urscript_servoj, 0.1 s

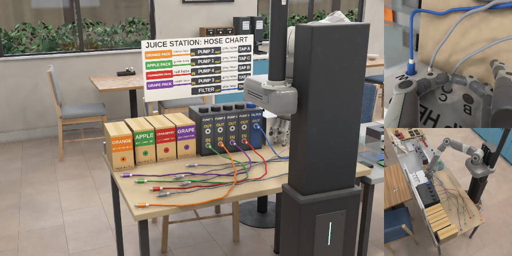R joints 55 80 44 88 -113 58 -83, 604 -307 866, 8 -29 -95, -26 92 -30, 4, tips 0 -10 159, 30 97 176, 0 18 159, -30 95 176. Torso joints 978. Base. Camera -1181 764 1508, 92 -28 -29, -30 -96 -2
servoj([0.9572, 1.4023, 0.7598, 1.5376, -1.9727, 1.0098, -1.4478])
rq_move(248)
set_thumb([0.000, -0.010, 0.159])
set_index([0.030, 0.097, 0.176])
set_middle([0.000, 0.018, 0.159])
set_ring([-0.030, 0.095, 0.176])
set_torso([0.978])
set_base([0.000, 0.000, 0.0000])

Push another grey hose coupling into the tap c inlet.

servoj([0.9477, 1.4047, 0.7666, 1.5220, -1.9665, 1.0063, -1.4569])
rq_move(255)
set_thumb([0.000, 0.007, 0.146])
set_middle([0.000, -0.008, 0.144])
set_base([0.000, 0.000, 0.0003])
